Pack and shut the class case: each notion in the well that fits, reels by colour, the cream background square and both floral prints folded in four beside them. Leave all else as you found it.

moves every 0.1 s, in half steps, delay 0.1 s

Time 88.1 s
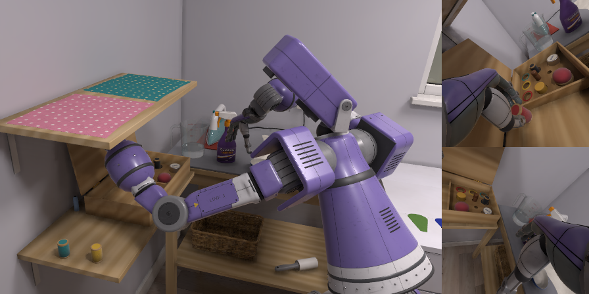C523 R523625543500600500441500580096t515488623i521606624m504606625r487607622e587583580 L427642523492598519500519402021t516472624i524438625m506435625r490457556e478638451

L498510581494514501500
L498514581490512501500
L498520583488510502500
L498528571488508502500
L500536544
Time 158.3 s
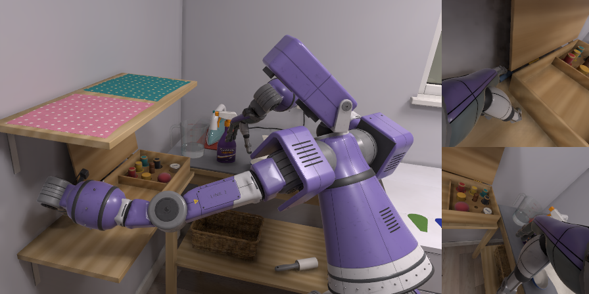C523 R523625543500600500441500580096t515488623i521606624m504606625r487607622e587583580 L414664482555574537573477436033t516456622i527357596m505460564r490462559e477630439

L503502510
L501502510
L501502510
L501502508
L501502504
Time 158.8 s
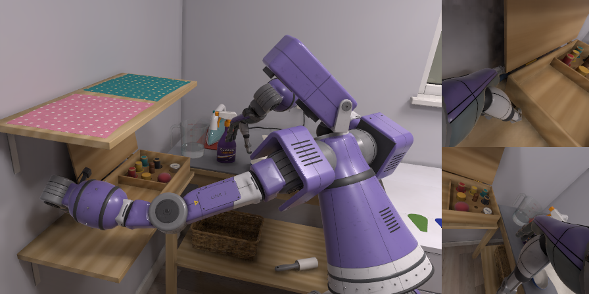C523 R523625543500600500441500580096t515488623i521606624m504606625r487607622e587583580 L415665485556574537573477436033t516456622i527357596m505460564r490462559e477631439

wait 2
L500502500
L500504500
L500506500
hold
L502504500
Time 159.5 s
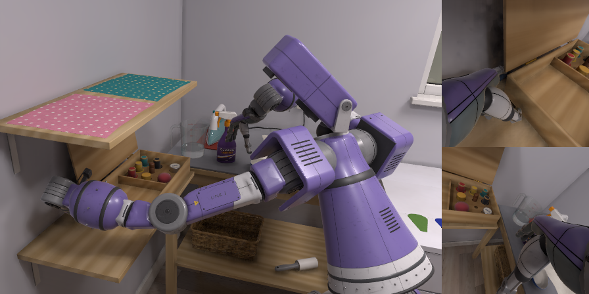C523 R523625543500600500441500580096t515488623i521606624m504606625r487607622e587583580 L415665486555574537573477436033t516456622i527357596m505460564r490462559e477631440

L502506500
hold
L500504500
Li500500501
L500504500i499501502
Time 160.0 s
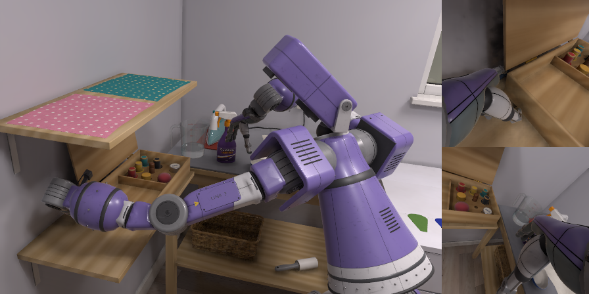C523 R523625543500600500441500580096t515488623i521606624m504606625r487607622e587583580 L415666485555574537573478436033t516456622i527356596m505460564r490462559e477632439

hold
Li498503503
hold
L500500500500500500500i497501500
hold
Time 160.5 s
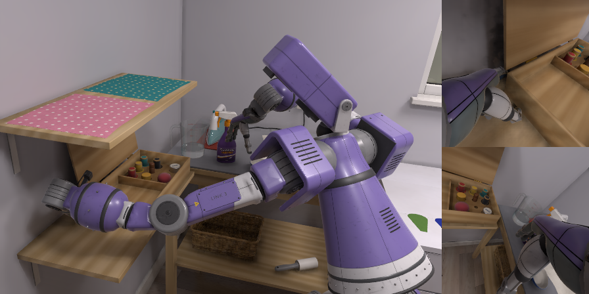C523 R523625543500600500441500580096t515488623i521606624m504606625r487607622e587583580 L415667485555574538574478436033t516456622i527357598m505460564r490462559e477632439

Li497499499
Li498499499
Li498499499
Li500499500
Li500501502
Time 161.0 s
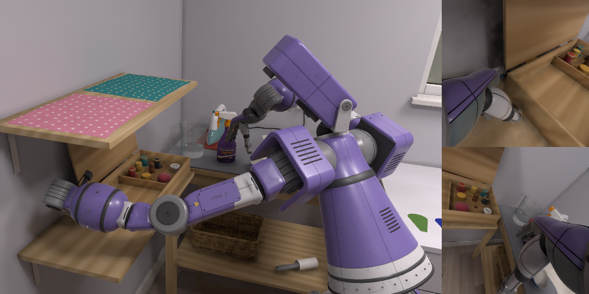C523 R523625543500600500441500580096t515488623i521606624m504606625r487607622e587583580 L415666485555575538574478436034t516456622i526356596m505460564r490462559e477632439

Li501503504
Li502504505
L500500498
L499502496i501500499
L499500494i499496494
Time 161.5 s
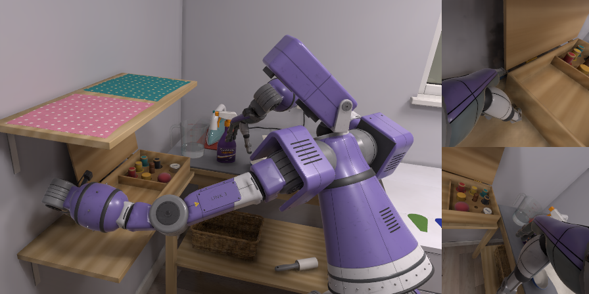C523 R523625543500600500441500580096t515488623i521606624m504606625r487607622e587583580 L415666485555575538574478436033t516456622i528358599m505460564r490462559e477632439

L501500492i497496494
L501500492i494495494
L499502492i494495494
L499502490i495496494
L499500490i499496494
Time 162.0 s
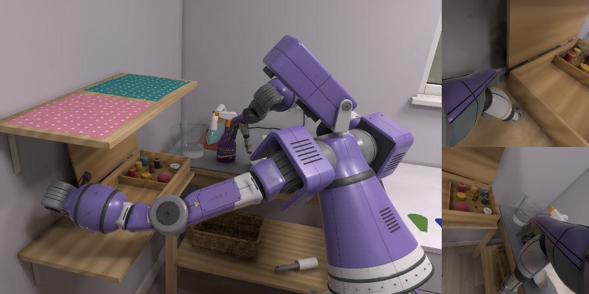C523 R523625543500600500441500580096t515488623i521606624m504606625r487607622e587583580 L415667483555574538574478436034t516456622i524354594m505460564r490462559e477632439

L499500490500500498500i503496494
L497500492i507497495
L497500492i505500500
L497500492i501503504
L499500490
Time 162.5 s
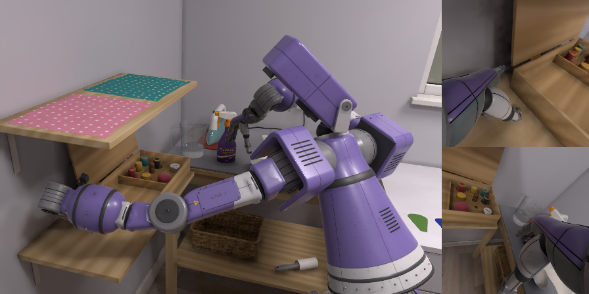C523 R523625543500600500441500580096t515488623i521606624m504606625r487607622e587583580 L414667481556574538573478436036t516456622i529351590m505460564r490462559e477630439

L499500490i498503504
L499500490i499503504
L499500492
L499500492
L499500490
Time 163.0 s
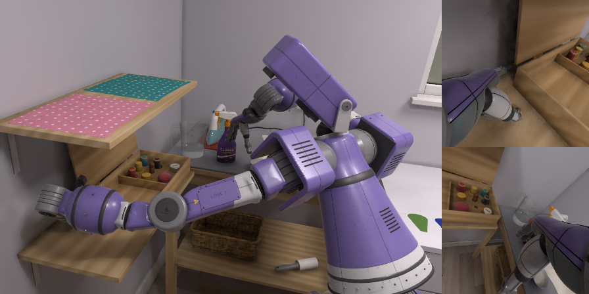C523 R523625543500600500441500580096t515488623i521606624m504606625r487607622e587583580 L414667479556574538573478436034t516456622i527356596m505460564r490462559e477629439

L499500490
L499500494
hold
hold
L500498500
L500496498
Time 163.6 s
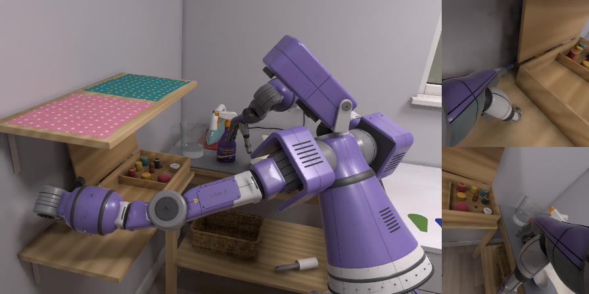C523 R523625543500600500441500580096t515488623i521606624m504606625r487607622e587583580 L413667477556574538573478436033t516456622i527356597m505460564r490462559e476629439

L500494500
L500490502
L501490504
L499492506
L498496510
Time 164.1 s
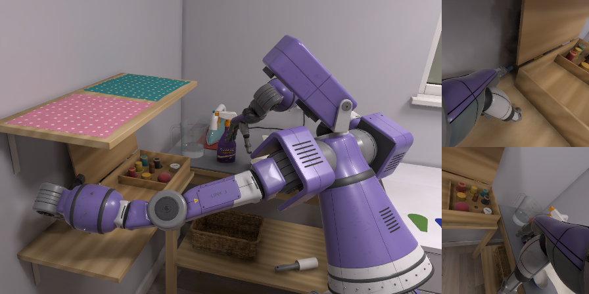C523 R523625543500600500441500580096t515488623i521606624m504606625r487607622e587583580 L413665477556574538573478436033t516456622i527356597m505460564r490462559e476628438

L496500511
L494500511
L496500511
L498500510
L498500510
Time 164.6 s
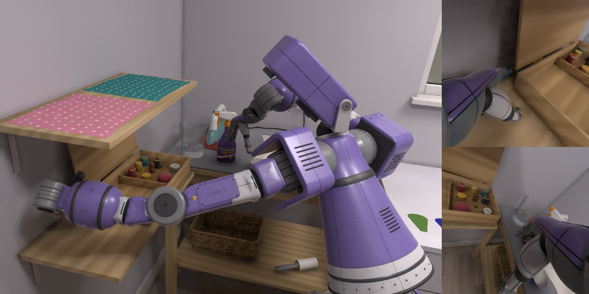C523 R523625543500600500441500580096t515488623i521606624m504606625r487607622e587583580 L412664480556574538573478436033t516456622i527356597m505460564r490462559e475627441

L498500512
L500502512
L499502510
L499502510
L499502510
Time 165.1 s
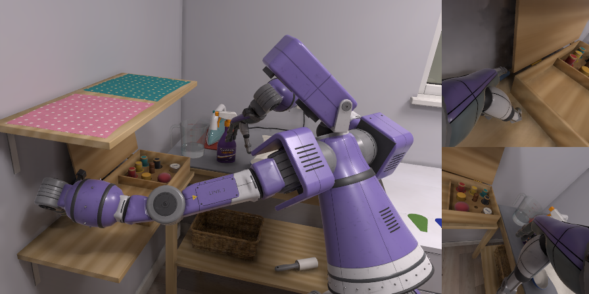C523 R523625543500600500441500580096t515488623i521606624m504606625r487607622e587583580 L412664483556574538573478436033t516456622i527356597m505460564r490462559e475627443

L499502508
hold
L500500502
hold
hold
hold
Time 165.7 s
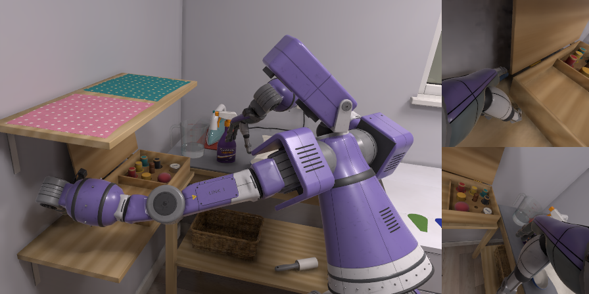C523 R523625543500600500441500580096t515488623i521606624m504606625r487607622e587583580 L412665484556574538573478436033t516456622i527356597m505460564r490462559e475628444

L498502502
L496504503
L498506502
hold
L500504500
L498504500
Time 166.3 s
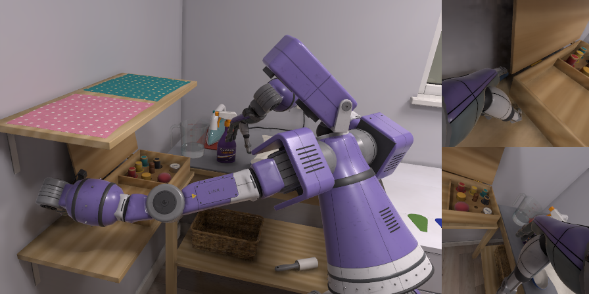C523 R523625543500600500441500580096t515488623i521606624m504606625r487607622e587583580 L412666485556574538573478436033t516456622i527356597m505460564r490462559e475627445

L498504500
L500502500
L500504500i499499498
L500504500i499498497
Li498498496
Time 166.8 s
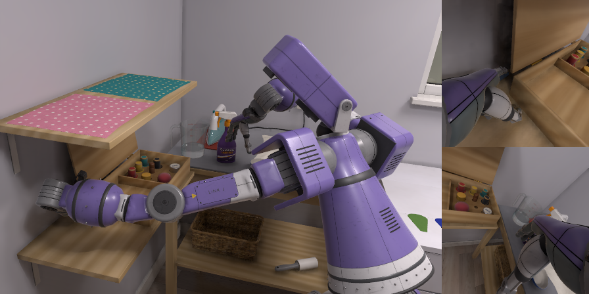C523 R523625543500600500441500580096t515488623i521606624m504606625r487607622e587583580 L412667485555574538573478436033t516456622i528356597m505460564r490462559e474627445

Li497498497
hold
Li496500500
Li495503504
Li495504505
Li496504505
Li497504505
Li498504505
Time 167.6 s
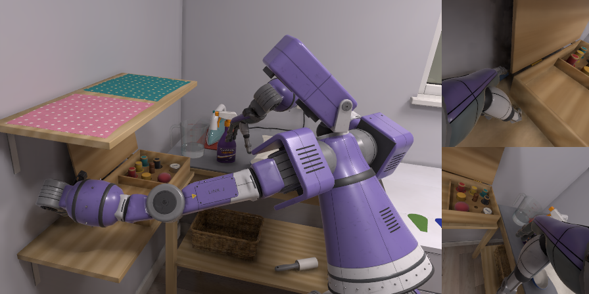C523 R523625543500600500441500580096t515488623i521606624m504606625r487607622e587583580 L411666485555574538573479435033t516456622i526358598m505460564r490462559e475627445

Li499502503
L502502498i500500501
L501502496i500498498
L499502494i500496495
L497502492
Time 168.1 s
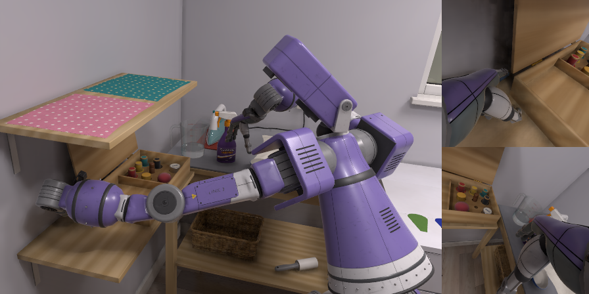C523 R523625543500600500441500580096t515488623i521606624m504606625r487607622e587583580 L411666485555574538573479436032t516456622i527358599m505460564r490462559e475627445

L497500492i498496494
L495498493i495496494
Li493496494
Li492496494
L498502498i492496494
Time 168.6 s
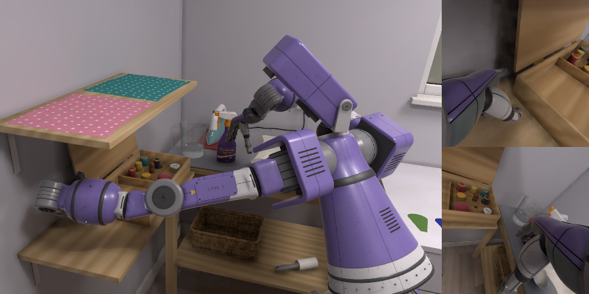C523 R523625543500600500441500580096t515488623i521606624m504606625r487607622e587583580 L411666483556574537573478435033t516456622i527357598m505460564r490462559e473624447

Li492496494
Li493496494
L495502495i494496494
L495502493i495496494
L493502491i497496494
L492502489i498496494
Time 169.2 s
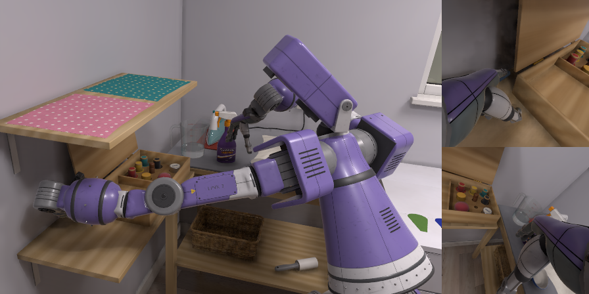C523 R523625543500600500441500580096t515488623i521606624m504606625r487607622e587583580 L411666483556574537573479435033t516456622i525357598m505460564r490462559e473624447

L493502491i498496494e494468515
L495500493e495480509
Le498494502
L497502496i496495494
L498502498i495495494
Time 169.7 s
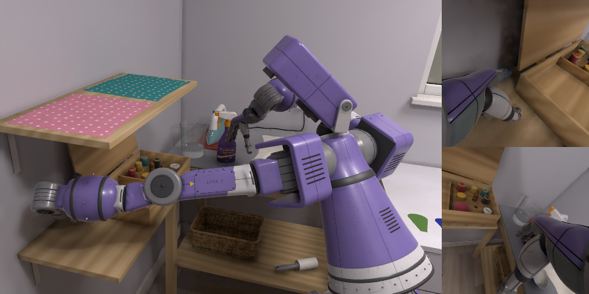C523 R523625543500600500441500580096t515488623i521606624m504606625r487607622e587583580 L410666481556574537573478435032t516456622i527358599m505460564r490462559e472619450

hold
Li494496494
hold
Li493496494
Li494496493
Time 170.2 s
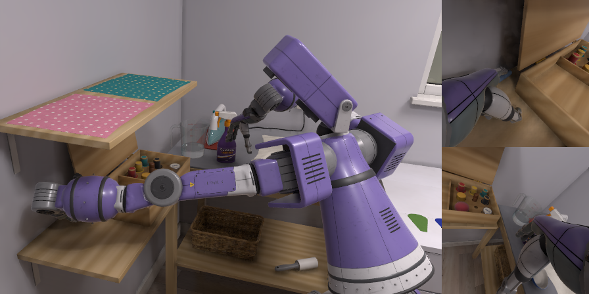C523 R523625543500600500441500580096t515488623i521606624m504606625r487607622e587583580 L410666481556574537573478435033t516456622i526358598m505460564r490462559e472619450

Li494495492
Li495494492
Li496496496
Li497500501
Li498501503
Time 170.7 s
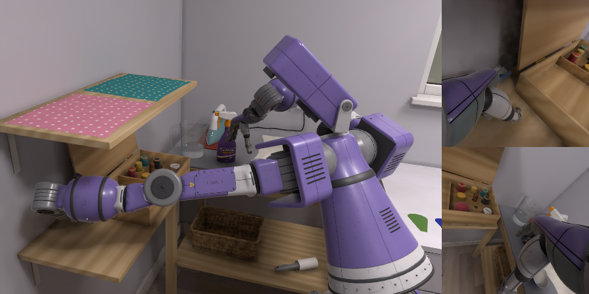C523 R523625543500600500441500580096t515488623i521606624m504606625r487607622e587583580 L410666481556574537572478435033t516456622i526357597m505460564r490462559e472619450

Li499502503
L500500498i500500501e503510492
L502496500i500497496e506522485
L504494501i500496495e507526481
L506492501i500496495
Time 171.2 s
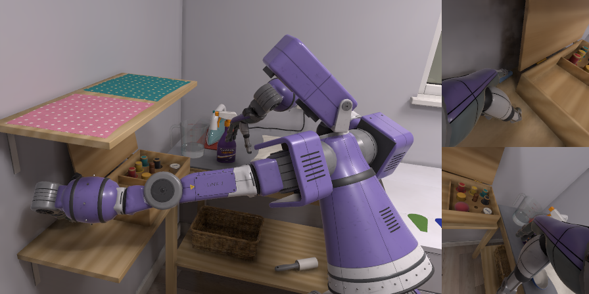C523 R523625543500600500441500580096t515488623i521606624m504606625r487607622e587583580 L410666481555574538573478435032t516456622i526359600m505460564r490462559e473621448

L508490499i500496495
L510490499500500500500i501496495
L510490499i501497496
L512490498i500499498
L510494499
